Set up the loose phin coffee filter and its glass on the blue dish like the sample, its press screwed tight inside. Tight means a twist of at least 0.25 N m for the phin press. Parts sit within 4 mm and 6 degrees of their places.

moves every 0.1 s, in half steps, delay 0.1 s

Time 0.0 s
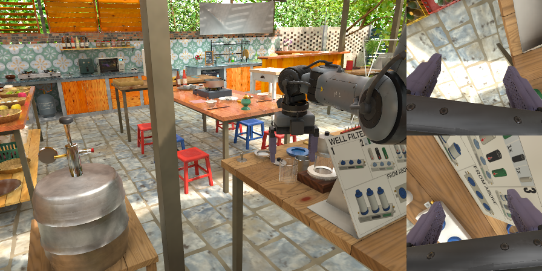C519 R656575455492599506485493599094e680529365 L559582429502600502600498492094e568525342

hold
R494498501505486497500 L500498500500516496500
R482494504514464492500 L500496500499540489500
R475492507518446487500 L499494498500556487500
R473490508521438484500 L497494499501566488500
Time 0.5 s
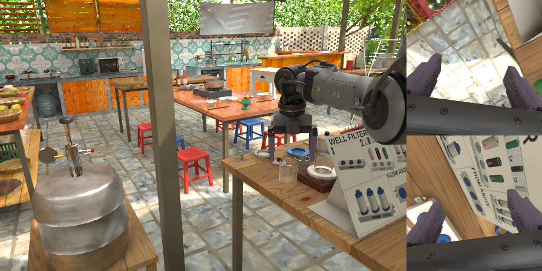C519 R653574455495599511467488594094e682528364 L559581429508600501596493473094e570525342

R470488507522438481500 L496494500501572493500
R472488506521438479500 L496492500501574497500
R472486511521438479500 L491492500501574502500
R470486512520440477500 L490492498503572507500
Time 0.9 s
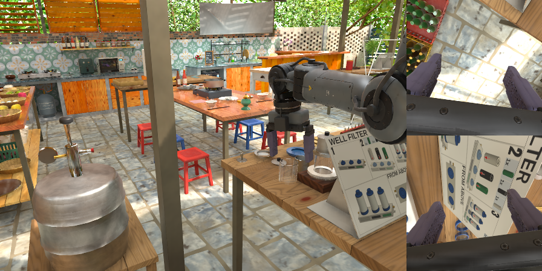C519 R647571457501596527425483564094e697527368 L558579429511599496566490426094e570525343

R470486512521440473500 L489492501503570512500
R472486511520442471500 L489494501502566514500
R473486513519442469500 L488492503506564517500
R470484512519444469500 L488492503506562522500
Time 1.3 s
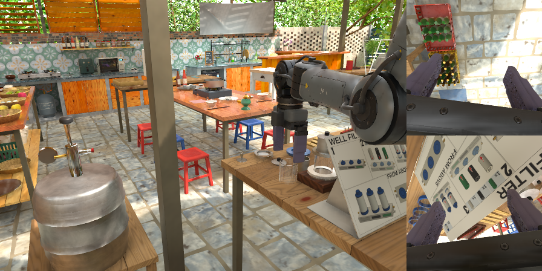C519 R641569459505590543403495522094e715520387 L556578429498600495520496402094e565525342

R473484513518446467500 L488492503504558522500
R474484514515446467500 L487490506505556524500
R474484514515448467500 L486490504505554526500
R473484513515448467500 L488490503504554527500
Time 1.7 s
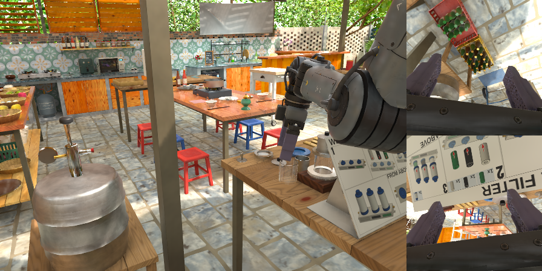C519 R635565462506582557404521481094e720507413 L553576430479598504475499403094e556525338

R474482516516446464500 L490488507504552529500
R474482516516446462500 L489488505503550530500
R475482518513446461500 L487488506501550530500
R474482516512444459500 L490488507499550531500
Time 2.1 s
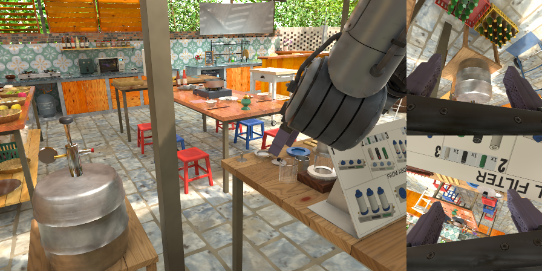C519 R630561465502572569429550450094e715493433 L551573431462591518440491421094e541522336

R477482517512442459500 L492488506495552533500
R476480520509442463500 L492486506492552535500
R481480520505442463500 L491484504487552534500
R483482521503440463500e484428538 L491484504481554535500
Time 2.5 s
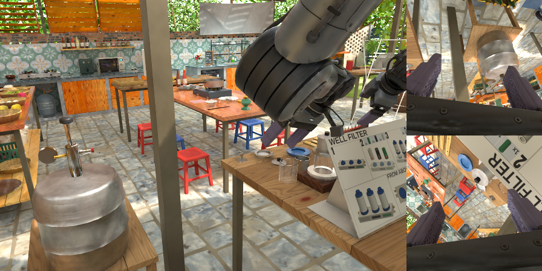C519 R624557470491567574475570433094e708481445 L549570432449580533419469451094e526513341

R485480520501440464500e487418539 L494486505475554536500
R486472522503440463500 L495486504469556534500
R489468514502440462500 L496484502466556531500
R489462509503442459500 L496484502465556529500
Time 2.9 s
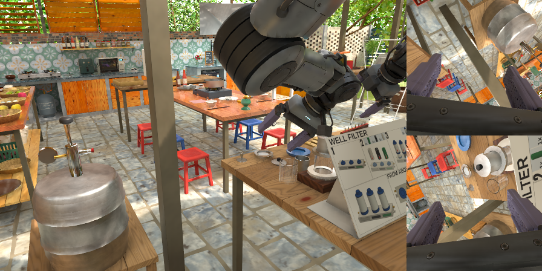C519 R621551474477570568527572436094e705464452 L547567433445573541419441496094e519505347

R490454507504442456500 L496478506468558526500
R488446503504442456500e490444511 L496474506471560524500
R489442501502446455500 L496470506476562524500e467460515
R491436495501448453500 L497464508481562522500
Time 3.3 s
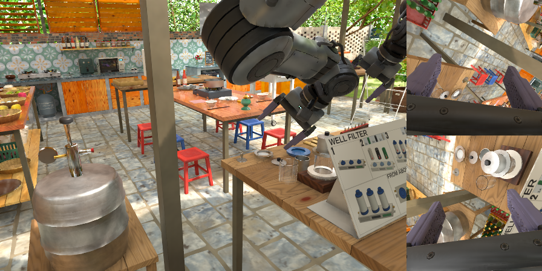C519 R619541475473576558573556461094e705452454 L547562434450572548443431544094e515502347

R493432490497448455500 L496458511485560520500
R495430485493450455500 L497458508485560520500
R497426484489454457500 L497456508486560517500
R496424478485456458500e456416500 L497452508488558517500
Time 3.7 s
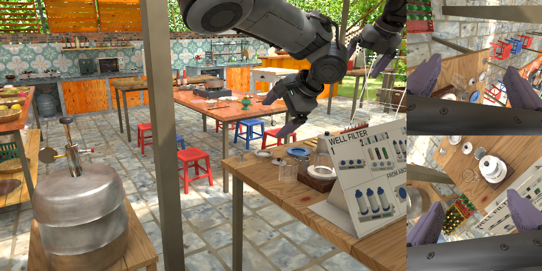C519 R618525472480586546597525494094e700439456 L546553436464571560483432571094e504485353

R498432477483462464500e455402492 L497448508489560518500
R498440481482470471500e461412487 L497444508489562518500
R498460486487480482500e475448489 L496440506487560519500
R497482493494492492500 L496436506486560522500
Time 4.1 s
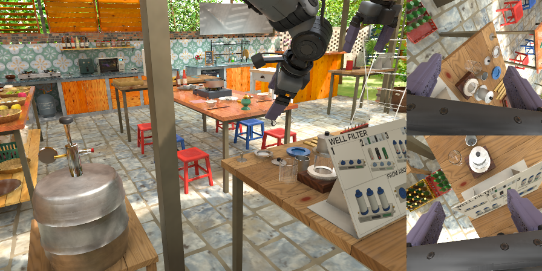C519 R618511468492594532598502519094e691421455 L545541437483573566527439575094e495464352

L496436506484560523500
L492432506483560525500e490430493
R500500500 L492430506479558527500e498424510
L490430502476554529500e508424518
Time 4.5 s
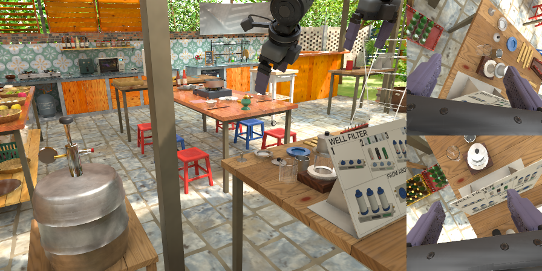C519 R618510467494595530598500521094e690418454 L544526439498580560569457559094e491449349

L488430503474548530500
L486430504472544530500
L487434501472538530500
L489442501471530529500
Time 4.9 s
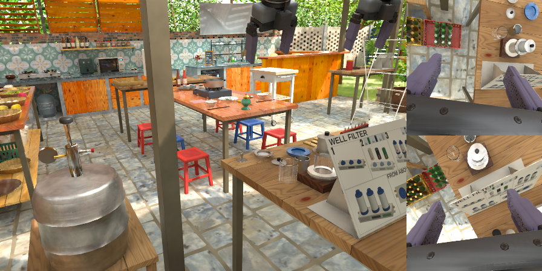C519 R618510467494595530598500521094e690418454 L541510439498590544593485534094e494433354

L492460502481520520500
L496484502491508509500
hold
hold
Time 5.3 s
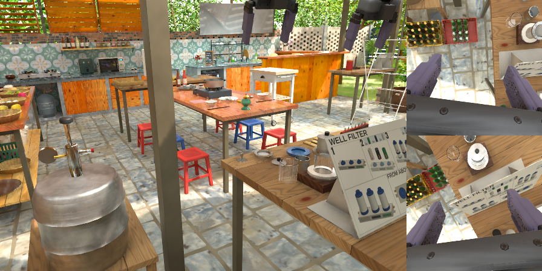C519 R618510467494595530598500521094e690418454 L540504439492594533597500523094e500424361

L501500502
hold
hold
L501500502
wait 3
B502497504
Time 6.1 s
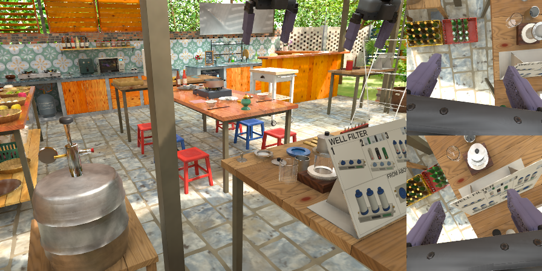C519 R618510467494595530598500521094e690418454 L540503439492594533597500523094e500424361

B507488513
B513477526
B520467539
B525459549
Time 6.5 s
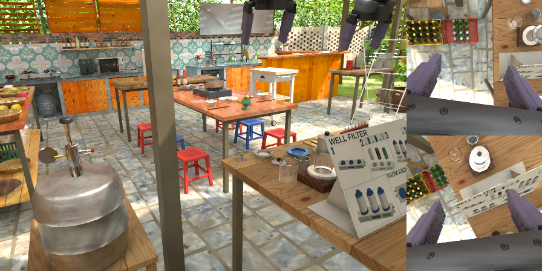C519 R616510472492595530597500525094e688418462 L539504440490594533596500527094e502424361

B529453557
B532449561
B533448562
B532449561
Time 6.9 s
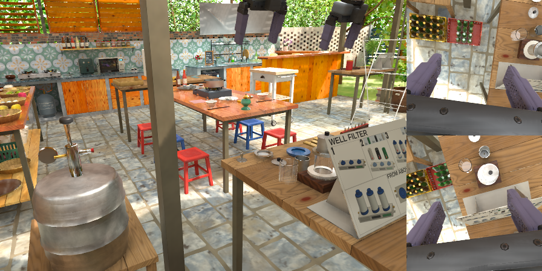C519 R604510489488595528591500541094e677418491 L534504445485594531590500543094e511424360

B529453557
B525459549
B520467539
B514477527
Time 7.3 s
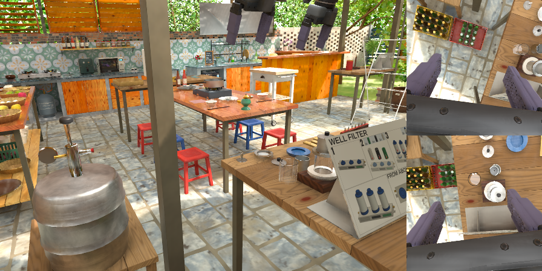C519 R590510504483595526583500556094e661418519 L528503449480594528581500558094e521424361

B507488514
hold
hold
hold
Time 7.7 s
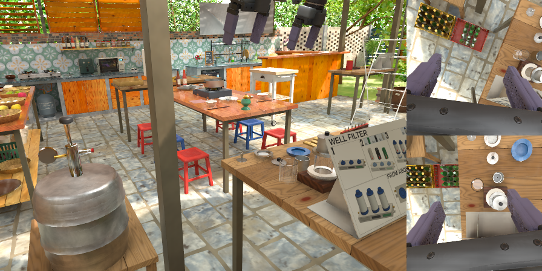C519 R585510509481595525580500561094e655418527 L526503450479594527578500562094e523424362

hold
hold
R500502500 L500502500
R500506500e500506500 L500508500e500508500
R500514500e500514500 L500514500e500516500
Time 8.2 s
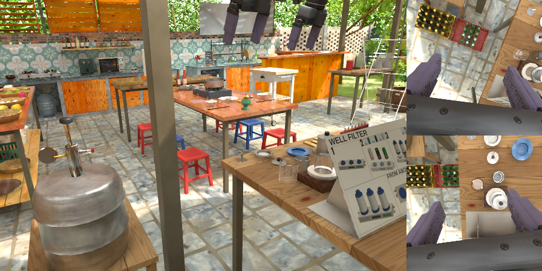C519 R585510508481595525580500560094e655418527 L526504450479594527578500562094e523424362

R500522500e500524500 L500522500e500522500
R500530500e500530500 L500528500e500528500
R500536500e500536500 L500536500e500536500
R500542500e500540500 L500542500e500540500
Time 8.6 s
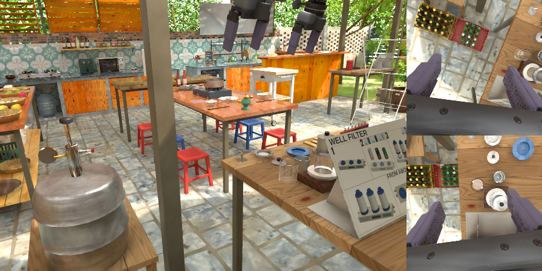C519 R585515508481595525580500560094e655423527 L526508450479594526578500562094e523429362

R500548500e498544501 L500548500e500544500
R500548500e498546501 L500548500e498546501
R500544500e498542501 L500546500e500544500
R500540500e500540500 L500540500e500540500
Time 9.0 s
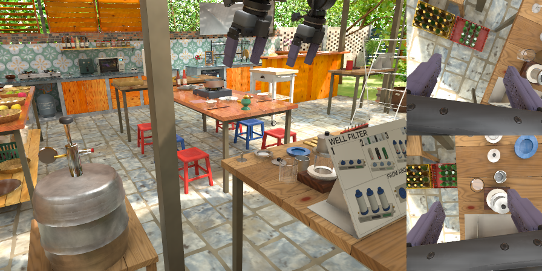C519 R585526508481595525580500560094e655433527 L526519450479594526578500562094e523438362

R500540500e500540500 L500538500e500538500
R502540499e500540500 L500540500e500538500
R500538500e500538500 L499538498e500540500
R500536500e500536500 L500536500e499538498
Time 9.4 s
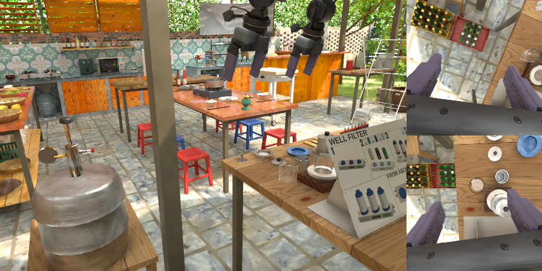C519 R585535508481595525580500560094e655442527 L526528450479594527578500562094e523447362

R500536500e500536500 L500536500e500536500
R500536500e500536500 L500536500e500536500
R500536500e500538500 L500536500e500536500
R500536500e500538500 L500536500e500536500
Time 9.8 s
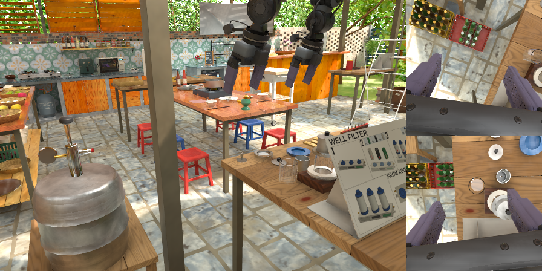C519 R585543508481595525580500560094e655450527 L526536450479594526578500562094e523456362

R500538500e500538500 L500538500e500538500
R500538500e500538500 L500538500e500538500
R500538500e500538500 L500538500e500538500
R500538500e500538500 L500538500e500538500
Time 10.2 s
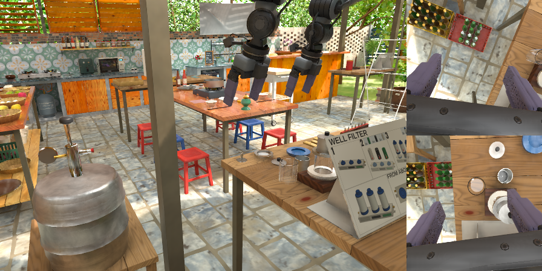C519 R585551508481595525580500560094e655459527 L526545450479594526578500562094e523464362

R500538500e500538500 L500538500e500538500
R500536500e500536500 L500536500e500536500
R500532500e500534500 L500532500e500534500
R500534500e500534500 L500534500e500534500
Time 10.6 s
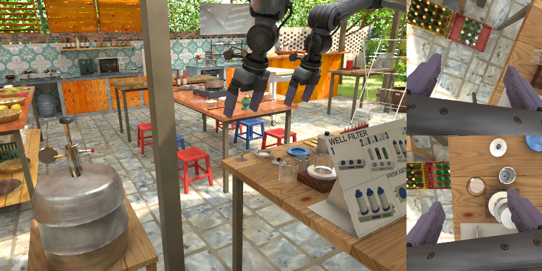C519 R585560508481595525580500560094e655467527 L526553450479594526578500562094e523472362

R500536500e500534500 L500536500e500536500
R500536500e500536500 L500536500e500536500
R500534500e500536500 L500534500e500534500
R500534500e500534500 L500534500e500534500
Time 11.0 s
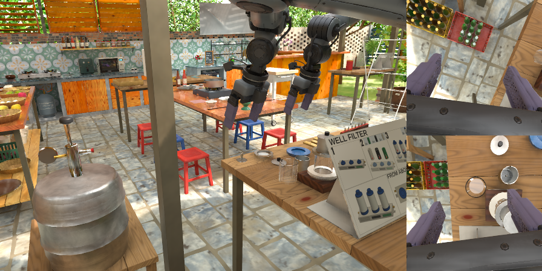C519 R585567508481595525580500560094e655475527 L526561450479594526578500562094e523480362

R500532500e500532500 L500534500e500534500
R500532500e500532500 L500532500e500532500
R500532500e500532500 L500530500e502532499
R500536500e500536500 L500534500e500536500
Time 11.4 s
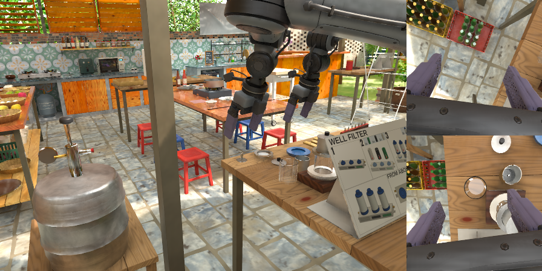C519 R585575508481595525580500560094e655482527 L526568450479594526578500562094e523487362

R500536500e500536500 L500536500e500536500
R500534500e500534500 L500536500e500534500
R500534500e500534500 L500534500e500534500
R500534500e500534500 L500534500e500534500
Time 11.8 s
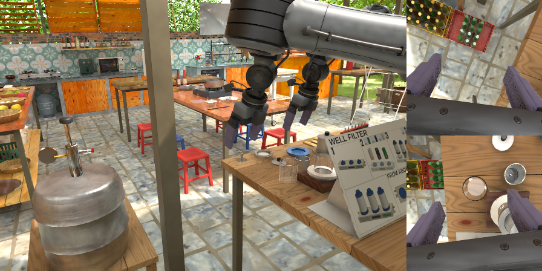C519 R585582508481595525580500560094e655490527 L526576450479594527578500562094e523495362

R500534500e500534500 L500534500e500534500
R500532500e502534499 L500532500e502532499
R500526500e504532498 L500526500e502532499
R500518500e502524499 L500518500e502524499
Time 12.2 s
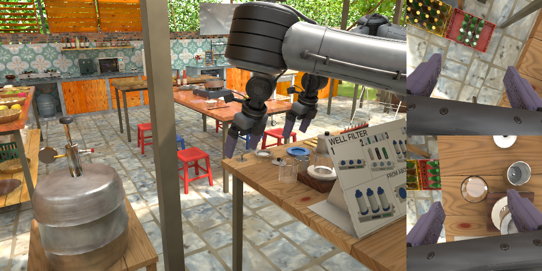C519 R585590508481595525580500560094e655497527 L526583450479594527578500562094e523503362

R500510500 L500510500e501514502
Le500504500
hold
L500502500
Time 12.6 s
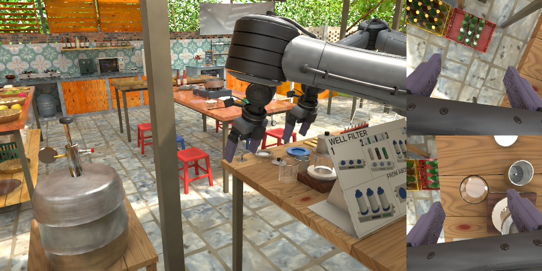C519 R585592508481595525580500560094e656501527 L526586450479594526578500562094e523506362

hold
hold
R497520499
R494542501
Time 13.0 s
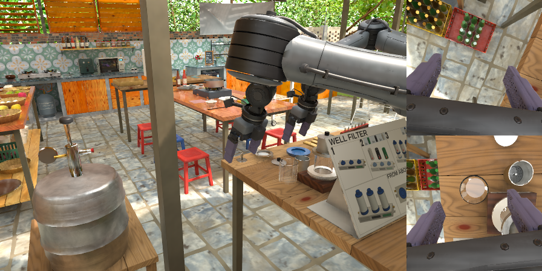C519 R585593508481595525580500560094e655501527 L526586450479594527578500562094e523506362

R492566502
R492580502
R497572499e478536501
R503554497e490524502
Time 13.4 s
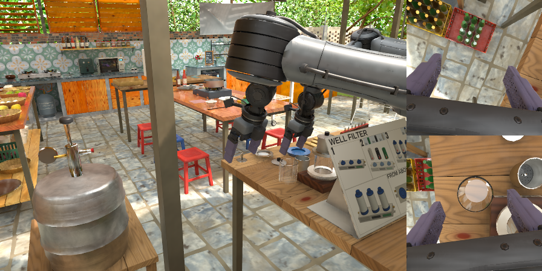C519 R583608508482595525580500560094e651508528 L526586450479594526578500562094e523506362

R504528498
hold
hold
R500518500
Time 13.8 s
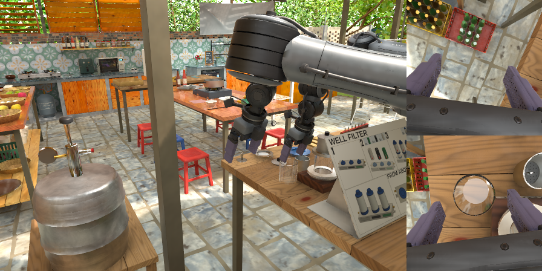C519 R583613508481595525580500560094e649512528 L526586450479594526578500562094e523506362

R498538501
R497544503
R493540508
R492540510
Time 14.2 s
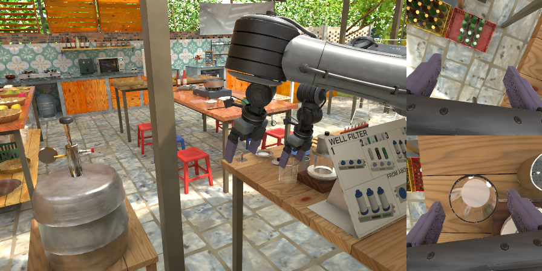C519 R583621509482595525580500560094e648516528 L526586450479594526578500562094e523506362

R492540510
R493538510
R494532507
R498518505
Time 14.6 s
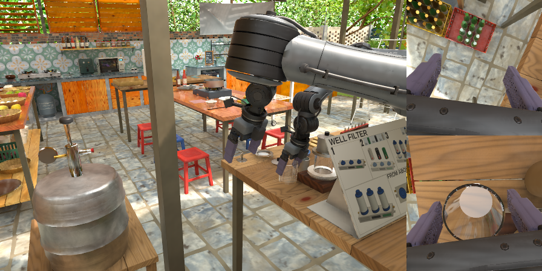C519 R581629511482595525580500560094e646521528 L526586450479594526578500562094e523506362

R499506503
hold
R500500500500500500473
hold
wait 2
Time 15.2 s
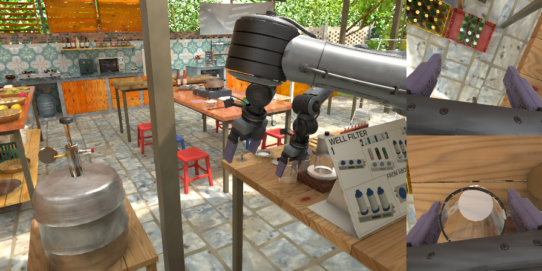C519 R581631511482595525580500560094e645523527 L526586450479594526578500562094e523506362

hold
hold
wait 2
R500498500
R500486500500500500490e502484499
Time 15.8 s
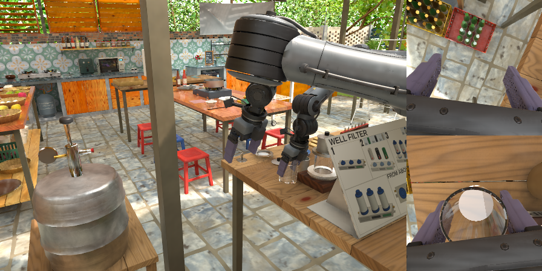C519 R581631511482595525580500560074e645523527 L526586450479594526578500562094e523506362

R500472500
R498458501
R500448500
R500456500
